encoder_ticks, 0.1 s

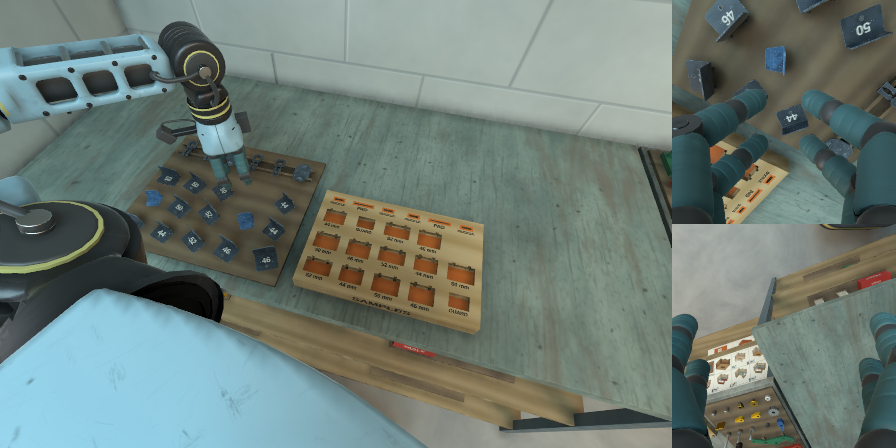R joints 104 91 -75 123 106 -114 -54, 332 -371 323, 0 0 -100, 0 100 0, 112, tips 19 -66 131, 19 66 131, -19 66 131, -19 -66 131. L joints 69 103 -76 121 -89 82 72, 334 439 156, 0 0 -100, 60 80 0, 23, tips 19 19 131, 19 -20 131, -19 -20 131, -19 20 131. Torso joints 713. Base. Head 36 56. Camera 109 42 601, 45 33 -83, 59 -81 0
3227,3078,1194,3449,3259,753,1434,112,19,-66,131,19,66,131,-19,66,131,-19,-66,131,2830,3222,1181,3430,1030,2977,2866,23,19,19,131,19,-20,131,-19,-20,131,-19,20,131,713,0,0,2048,2458,2684

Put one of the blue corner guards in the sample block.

3227,3078,1194,3449,3259,753,1434,112,19,-66,131,19,66,131,-19,66,131,-19,-66,131,2788,3202,1135,3415,988,2899,2874,23,19,19,131,19,-20,131,-19,-20,131,-19,20,131,713,0,0,2048,2457,2684
